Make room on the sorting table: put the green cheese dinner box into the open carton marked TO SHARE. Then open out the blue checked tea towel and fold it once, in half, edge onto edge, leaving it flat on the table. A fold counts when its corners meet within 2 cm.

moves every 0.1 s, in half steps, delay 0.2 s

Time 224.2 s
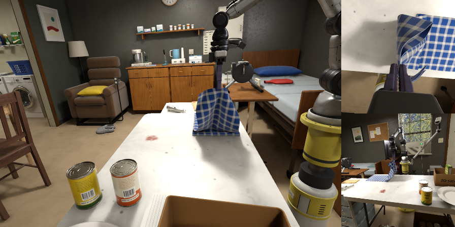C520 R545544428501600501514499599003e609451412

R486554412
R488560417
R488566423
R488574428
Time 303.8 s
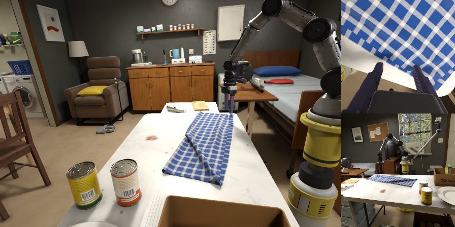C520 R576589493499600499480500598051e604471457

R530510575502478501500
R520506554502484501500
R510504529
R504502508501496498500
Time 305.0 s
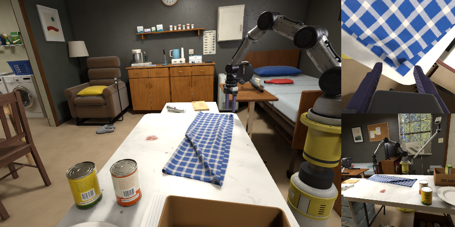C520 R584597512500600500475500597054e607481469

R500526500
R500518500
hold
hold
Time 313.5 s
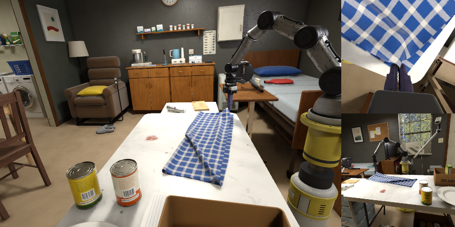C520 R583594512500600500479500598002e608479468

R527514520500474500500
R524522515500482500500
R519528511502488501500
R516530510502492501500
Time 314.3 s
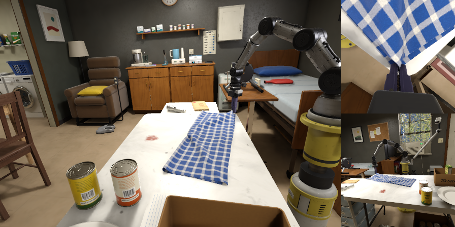C520 R593602519500600500454500589002e612485475

R500500500
hold
hold
R503502499
R504504500500500500526
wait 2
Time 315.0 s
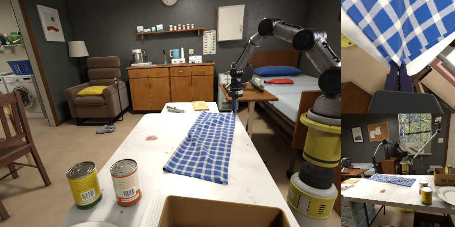C520 R593603519500600500454500589002e612485475

hold
R500496500500500500508
R500480500
R498462499500500500510
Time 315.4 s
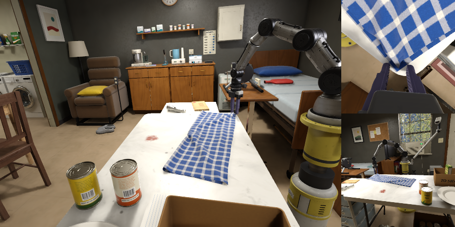C520 R593603519500600500454500589035e612485475

R494450498500502500500
R488448493500504500512
R476448489500508500500
R469452485500512500506
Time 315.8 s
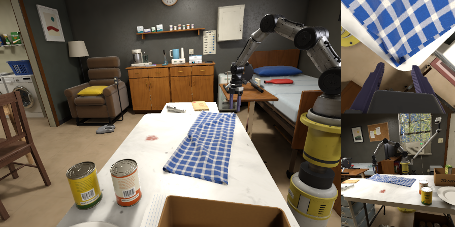C520 R593594519500600500455500589053e613479471

R469462485500512500500
R477474487498510499500
R488486493
R496494499
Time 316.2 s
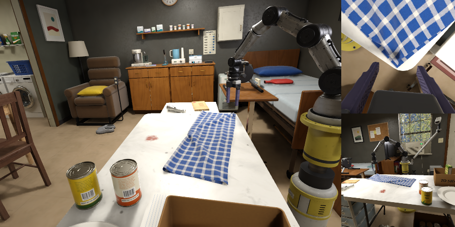C520 R586585515500600500462500592065e611474466

hold
hold
R483502477500496500500
R467502450500492500503
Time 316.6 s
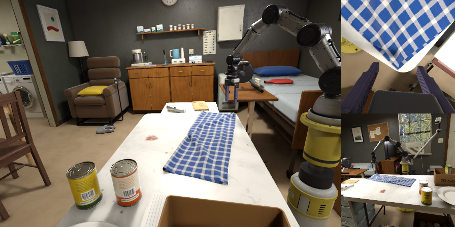C520 R585584515500600500463500593065e611474465

R453500430500488500500
R448500417500486500503
R443500411500484500500
R443500411500484500500
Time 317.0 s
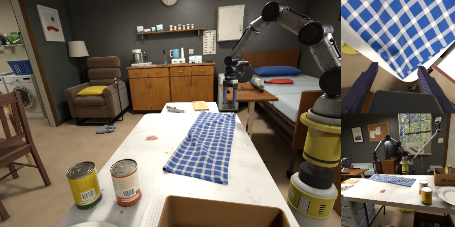C520 R578584503500600500457500590070e606470458

R443500411499484502500
R443500413499484502504
R443500411498486499500
R443500411498486499500
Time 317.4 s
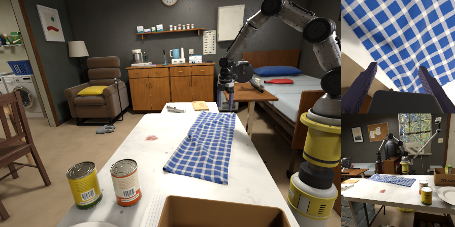C520 R565584484500600501446499584074e599467447

R445500412499484502500
R445502412499484502505
R446504410498484499500
R446506410498484499500
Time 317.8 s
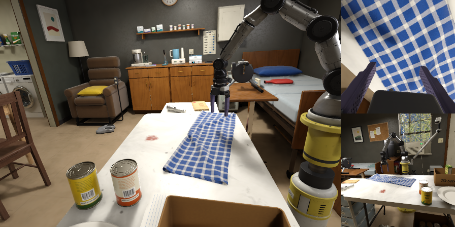C520 R553584464500600501437499577079e592466436

R446508410499486502500
R446510410499486502500
R446510410498484499500
R448510410498484499500
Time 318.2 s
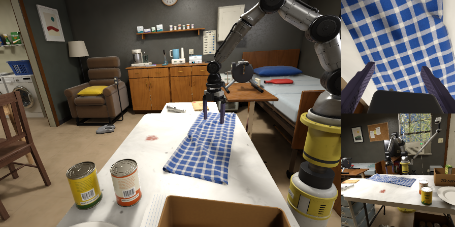C520 R541585445500600501428500570079e585468426

R450512409499484502500
R450514409499486502500
R448514409499486502500
R448516409498484499500
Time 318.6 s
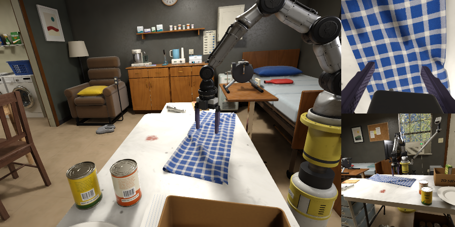C520 R530588425500600501420500561079e578472415

R450518409498484499500
R452518410499486502500
R450516409499486502500
R451516412500486500500
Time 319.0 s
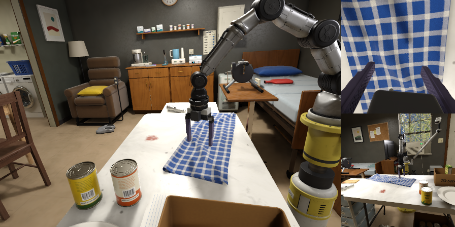C520 R519592405501600500414500551079e571479404

R461524426500488500500
R471530445497490501500
R485538471
R495542492
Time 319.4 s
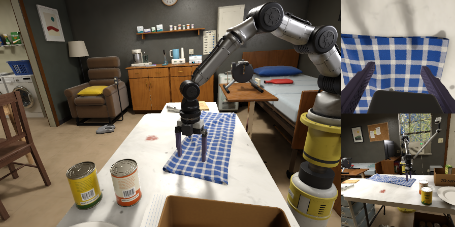C520 R510596387500600501410500543079e565488394

R500536500500500500500
R499526497
R493512489
R491504479
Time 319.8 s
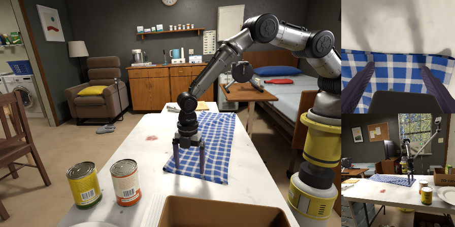C520 R509604385500600500409500541079e562493393

R491506473
R489506472
R489506472
R491506473
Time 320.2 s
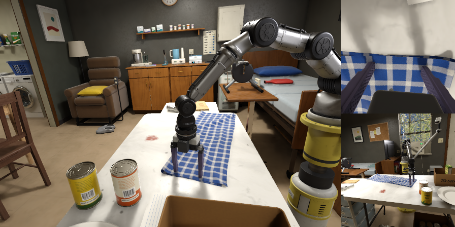C520 R506604380500600500409500541079e561495390

R491506473
R492506476
R497506484
hold
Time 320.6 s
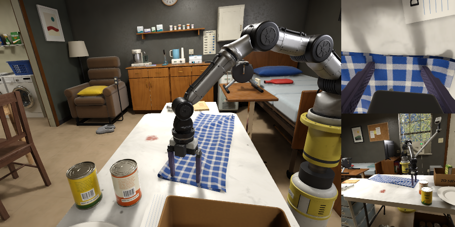C520 R504604375500600500409500541079e560498387

hold
hold
R502478501
R502450501
R502428505
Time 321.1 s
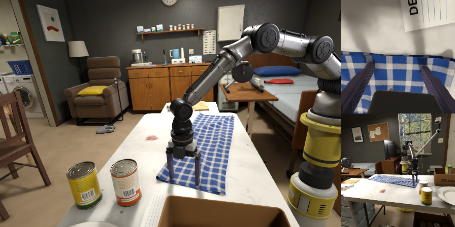C520 R504604374500600500409500541079e561497387

R511422510500502500500
R521416523500508500500
R531414533500512500500
R536412541500514500500
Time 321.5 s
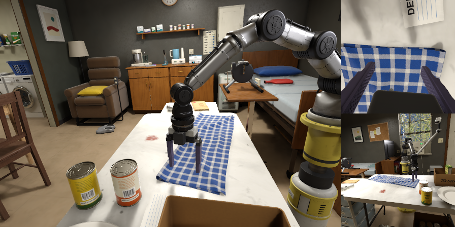C520 R505589375500600500409500542079e567485389

R539412544501514498500
R542414543501514498500
R541416545500514500500
R540416542500514500500
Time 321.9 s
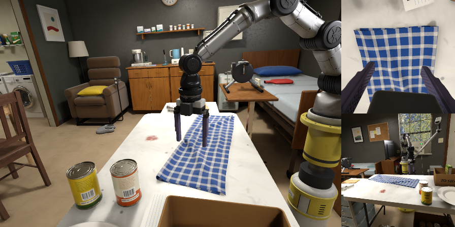C520 R513569384500600500414500552079e578470396

R538420542501514498500
R531436533501510498500
R521456523501508498500
R511478510
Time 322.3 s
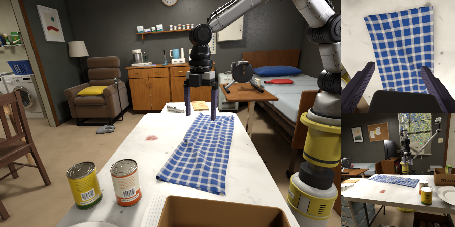C520 R522552393500600500420500560079e590460401

hold
hold
hold
hold
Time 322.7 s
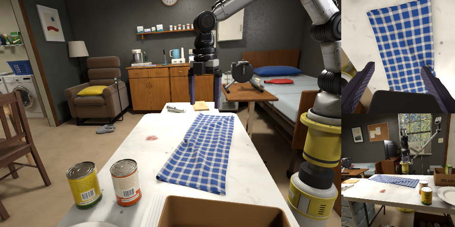C520 R524548395500600500422500562079e591458401

hold
hold
hold
hold
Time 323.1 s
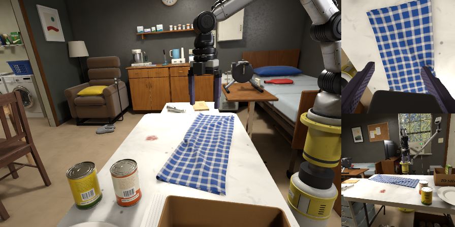C520 R524548395500600500422500562079e591459401

hold
hold
hold
hold
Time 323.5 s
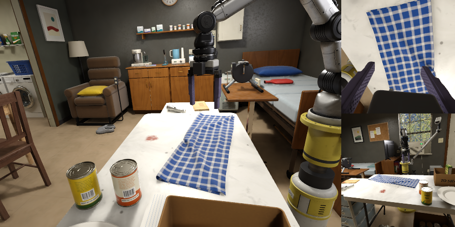C520 R524548395500600500422500562079e591459401

done
